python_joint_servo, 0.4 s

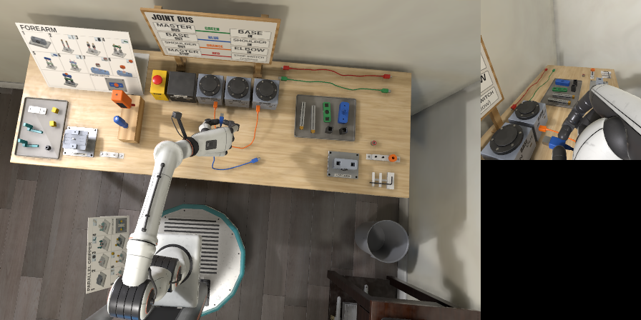R joints 6 -5 115 -69 54 117, 626 -189 1002, 60 -5 -80, -6 -100 1, 2, tips 25 49 154, 26 81 157, 9 64 89, -14 61 79, -31 59 72. Torso joints 357. Base. Camera 319 -272 2205, 14 1 -99, 5 -100 0
arm.servo_j([0.106, -0.089, 2.014, -1.202, 0.941, 2.044])
arm.gripper.move(0.002)
arm.move_thumb(0.025, 0.049, 0.154)
arm.move_index(0.026, 0.081, 0.157)
arm.move_middle(0.009, 0.064, 0.089)
arm.move_ring(-0.014, 0.061, 0.079)
arm.move_little(-0.031, 0.059, 0.072)
torso.move(0.357)
base.move(0.000, 0.000, 0.000)

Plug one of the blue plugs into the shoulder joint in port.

arm.servo_j([-0.034, 0.057, 2.065, -1.341, 0.970, 2.296])
arm.gripper.move(0.000)
arm.move_thumb(0.027, 0.072, 0.143)
arm.move_index(0.031, 0.059, 0.144)
arm.move_ring(-0.015, 0.061, 0.080)
arm.move_little(-0.031, 0.059, 0.073)
